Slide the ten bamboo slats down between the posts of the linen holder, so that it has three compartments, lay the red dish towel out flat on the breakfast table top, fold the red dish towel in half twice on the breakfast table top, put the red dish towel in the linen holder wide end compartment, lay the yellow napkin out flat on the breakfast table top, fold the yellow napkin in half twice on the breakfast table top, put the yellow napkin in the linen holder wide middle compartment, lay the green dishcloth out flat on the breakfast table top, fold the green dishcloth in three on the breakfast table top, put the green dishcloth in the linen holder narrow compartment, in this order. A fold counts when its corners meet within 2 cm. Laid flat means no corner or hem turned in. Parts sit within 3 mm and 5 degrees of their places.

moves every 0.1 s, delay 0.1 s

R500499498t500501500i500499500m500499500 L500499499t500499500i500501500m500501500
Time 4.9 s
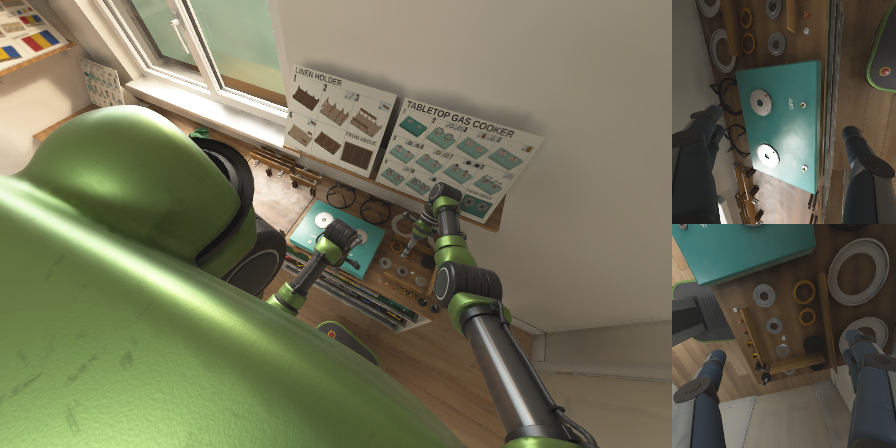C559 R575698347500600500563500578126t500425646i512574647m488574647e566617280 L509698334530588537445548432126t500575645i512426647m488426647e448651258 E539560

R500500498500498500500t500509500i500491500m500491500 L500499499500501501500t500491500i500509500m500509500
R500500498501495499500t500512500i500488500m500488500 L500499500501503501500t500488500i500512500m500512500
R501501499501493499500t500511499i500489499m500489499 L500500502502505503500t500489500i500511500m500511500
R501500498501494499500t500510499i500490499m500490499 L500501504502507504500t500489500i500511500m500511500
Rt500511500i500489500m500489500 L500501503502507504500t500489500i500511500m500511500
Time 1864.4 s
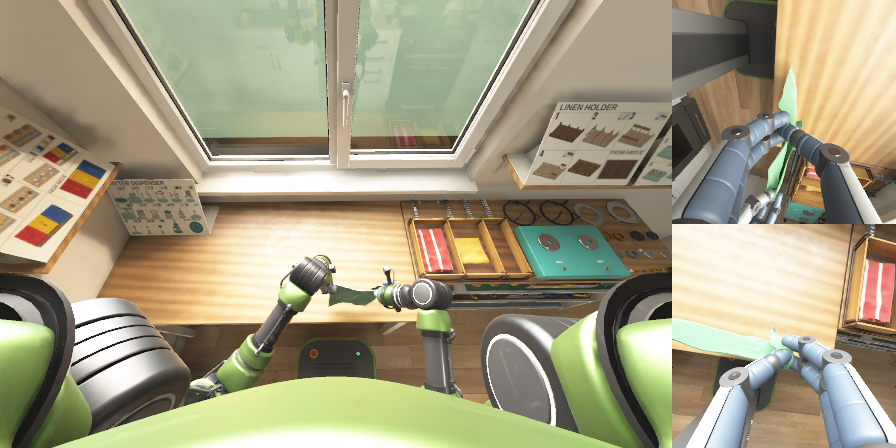C558 R540690306501590543596487524000t500502643i512506647m488504647e551643201 L494689307523596487498514599000t500501645i512498647m488495647e431652230 E500558

R500500505496520509500 L499500506
R500500505495520509500 L499500506
R500500505495520508500 L499499505
R501500505495520508500
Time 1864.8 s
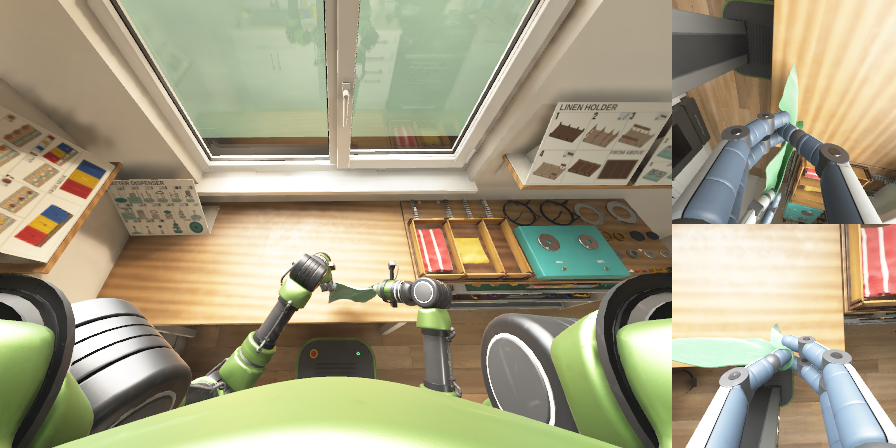C558 R540690308501593537600498503000t500502643i512506647m488504647e550643201 L494690309523596487498514599000t500501645i512498647m488495647e433653231 E500558

R501500505495520508500 L500499503499500500500
R501500505495520508500 L500500502
R501500504494520507500 L499500503
R501500504493520506500 L499500502
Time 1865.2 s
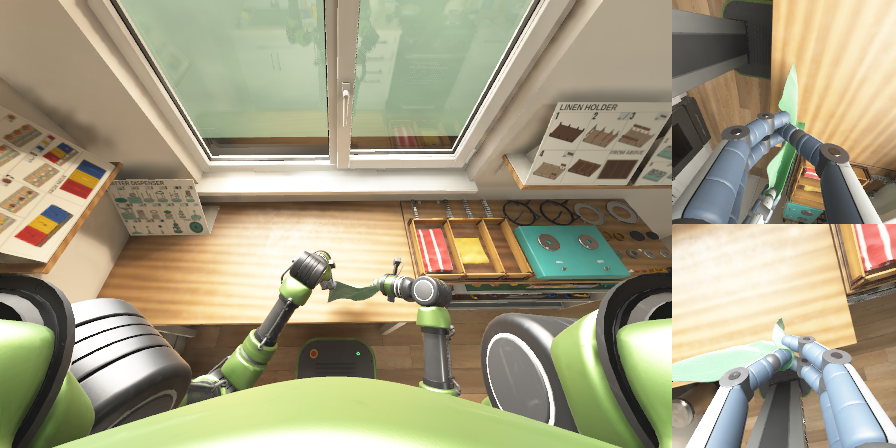C558 R540690309500595531598506481000t500502643i512506647m488504647e550644203 L494690311523596486498515599000t500501645i512498647m488495647e434653232 E500558

R501499503492520505500 L499500502
R500499503491519505500 L500500502
R500499503491519505500 L500499502
R500499503491519505500 L500499502500501501500
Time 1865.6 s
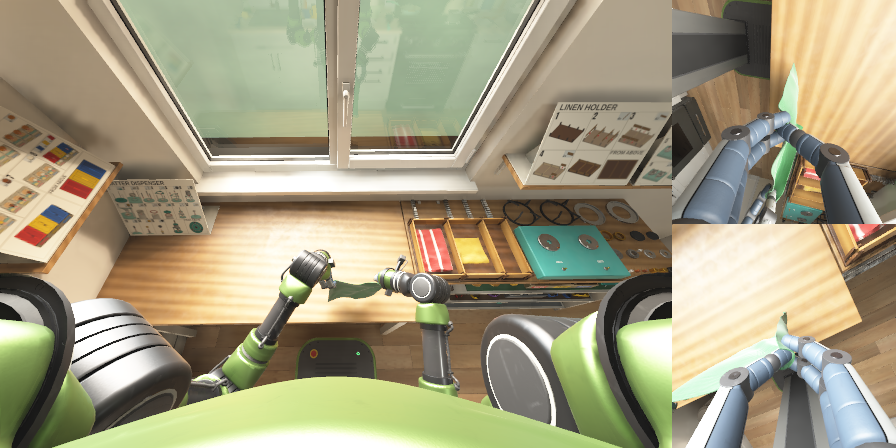C558 R540690310501597523591509460000t500502643i512506647m488504647e551645204 L494690311523596486498515599000t500501645i512498647m488495647e434653232 E500558

R501499503491519505500
R501500503491519505500 L499500501
R501500503491519505500 L499500501499500500500
R500500503491519505500
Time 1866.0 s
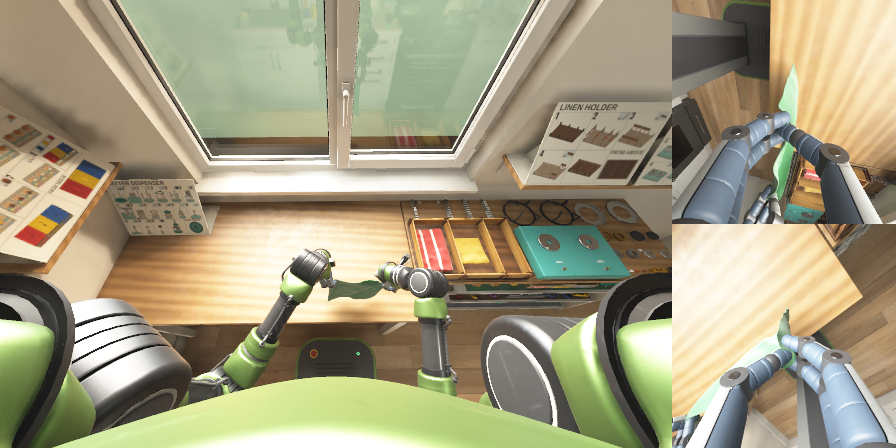C558 R541690311499599513581508442000t500502643i512506647m488504647e552646208 L494690312522596486498515599000t500501645i512498647m488495647e435653233 E500558

R501499502491519505500
R501500502491519505500 L500500500
R502499502491519505500 L499500500
R501500502491519505500 L499500501500500501500
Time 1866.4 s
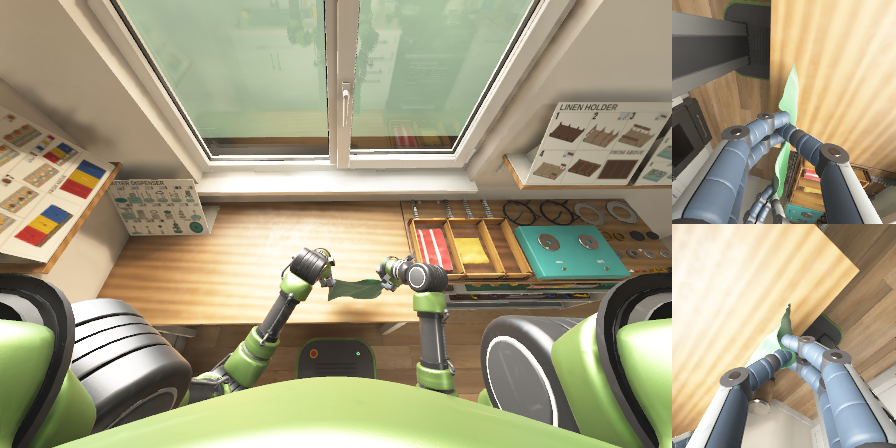C558 R541690312495600503566506426000t500502643i512506647m488504647e552648211 L493690312522596485498516599000t500501645i512498647m488495647e435653233 E500558

R501499502491519505500
R501499502491519505500
R502499502491519504500 L500500500
R501499501491519504500
